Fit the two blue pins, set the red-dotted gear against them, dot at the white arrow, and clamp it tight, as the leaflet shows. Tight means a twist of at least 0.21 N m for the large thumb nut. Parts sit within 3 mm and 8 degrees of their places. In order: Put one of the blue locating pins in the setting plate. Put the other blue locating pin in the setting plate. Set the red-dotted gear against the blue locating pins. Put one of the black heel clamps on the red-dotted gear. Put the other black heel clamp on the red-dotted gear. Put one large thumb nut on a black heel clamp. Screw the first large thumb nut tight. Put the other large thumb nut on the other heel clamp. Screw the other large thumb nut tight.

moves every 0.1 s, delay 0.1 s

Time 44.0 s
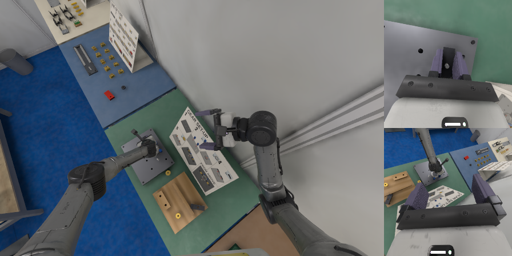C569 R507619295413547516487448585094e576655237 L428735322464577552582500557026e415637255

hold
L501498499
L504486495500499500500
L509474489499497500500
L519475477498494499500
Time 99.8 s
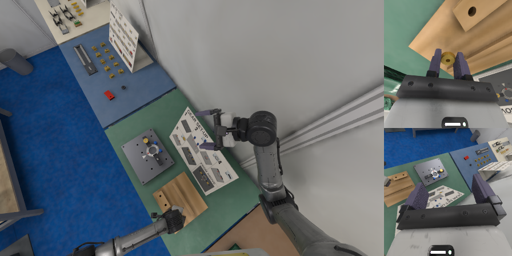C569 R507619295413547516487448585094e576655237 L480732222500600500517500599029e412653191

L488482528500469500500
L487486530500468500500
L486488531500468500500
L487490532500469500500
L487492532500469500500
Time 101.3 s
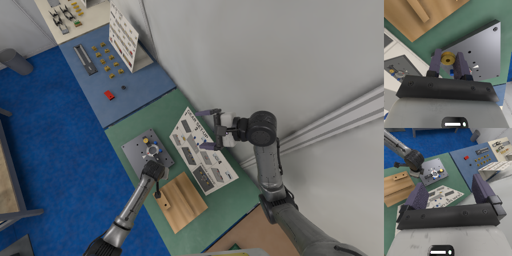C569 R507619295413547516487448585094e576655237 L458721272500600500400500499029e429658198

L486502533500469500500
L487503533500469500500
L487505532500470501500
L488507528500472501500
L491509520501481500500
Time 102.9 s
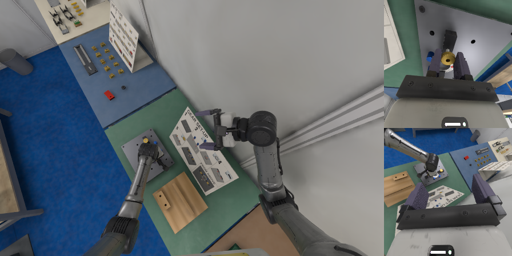C569 R507619295413547516487448585094e576655237 L449729292500600500420499440029e440658214

L500507499500504499500
L500505500500522499500
L500502500501542500500
L500501500501552500500
L500501500500554500500
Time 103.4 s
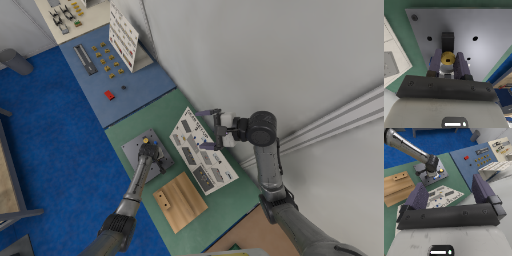C569 R507620295413547516487448584094e576655237 L449731292500600500403500476029e433658216

L500501500500555500500
L500501500500555500500
L500501500500555500500
L500501500500555500500
L500501500500555500500
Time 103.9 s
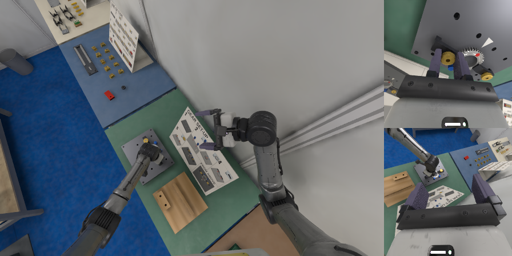C569 R507620295413547516487448585094e576655237 L450731291500600500427500568029e420654222

L500501500500555500500
L500501500500555500500
L500501500500555500500
L500501500500555500500
L500501500500555500500
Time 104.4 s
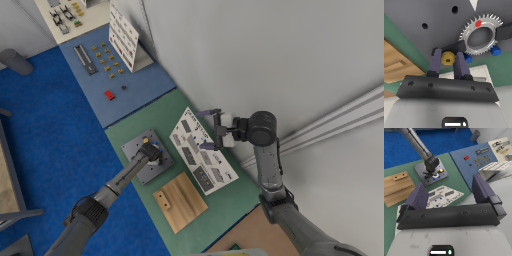C569 R507620295413547516487448585094e576655237 L450731291500600500517500598029e410648230

L500501500500554500500
L500501500500554500500
L500501500500554500500
L500501500500555500500
L500501500500555500500
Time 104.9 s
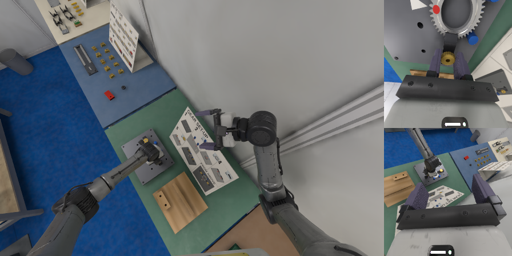C569 R507620295413547516487448585094e576655237 L450731291500600500592500540029e405642239

L500501500500555500500
L500501500500554500500
L500501500500551500500
L500501500500533500500
hold
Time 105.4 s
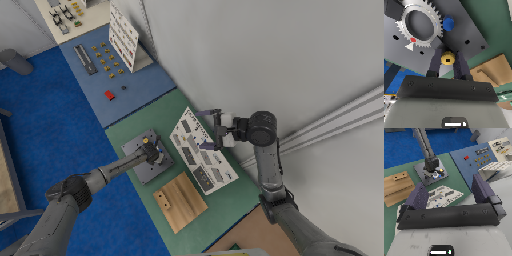C569 R507619295413547516487448585094e576655237 L450732291500600500586500449029e403637246

hold
hold
L500501500500500500510
L500501500500500500508
hold
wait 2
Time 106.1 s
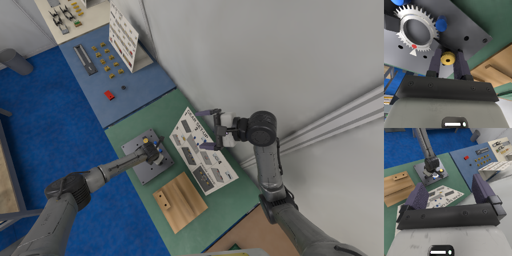C569 R507619295413547516487448585094e576655237 L449732291500600500583500445038e403637246

hold
L500500501500487500500
L500500500500466500500
L500500499500450500500
L501500499500444500500
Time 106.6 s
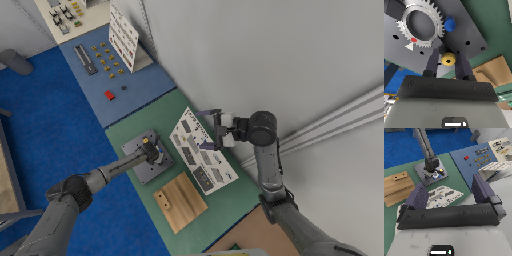C569 R507619295413547516487448585094e576655237 L449732291500600500599500484037e403639243

L500500500501443500500
L500500500500444500500
L500500500500444500500
L501500500500444501500
L500501500500444501500
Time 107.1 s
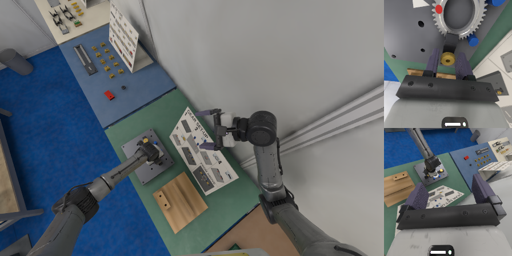C569 R507619295413547516487448585094e576655237 L450732292500600500565500576037e407645234

L500501500500444500500e514514482
L500500500500444500500
L500500499500444500500
L500500500500444501500
L500500500500443501500
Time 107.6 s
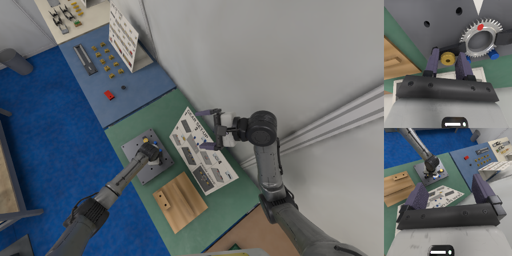C569 R507619295413547516487448585094e576655237 L449731291500600500468500595037e415651226

L501500500500444501500
L500500500500444500500
L500500500500444500500
L500500500500444500500
L501501500500444501500
